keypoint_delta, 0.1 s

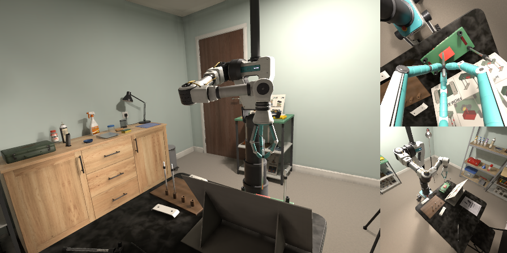R 291 335 809, 0 100 1, -18 1 -98, 9, tips 0 -10 199, 9 6 199, -10 6 198. Camera 1307, -2 22 98, 100 8 0

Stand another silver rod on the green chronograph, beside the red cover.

R555507481500500489503499506t500509497i485492494m515494494
